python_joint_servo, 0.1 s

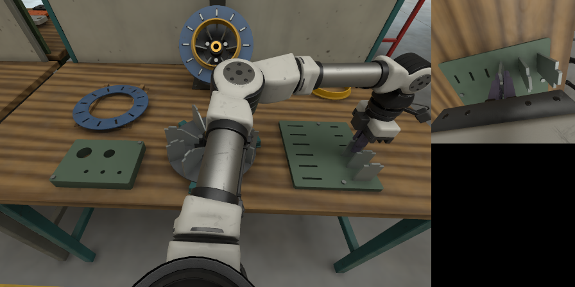R joints 18 105 94 83 75 88 7, 531 -503 54, 0 0 -100, -96 29 0, 5. Torso joints 549. Base. Camera 247 -21 500, 66 -18 -73, -26 -97 0
arm.servo_j([0.316, 1.830, 1.635, 1.444, 1.309, 1.539, 0.120])
arm.gripper.move(0.005)
torso.move(0.549)
base.move(0.000, 0.000, 0.000)

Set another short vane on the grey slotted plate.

arm.servo_j([0.316, 1.834, 1.632, 1.442, 1.306, 1.544, 0.121])
arm.gripper.move(0.000)
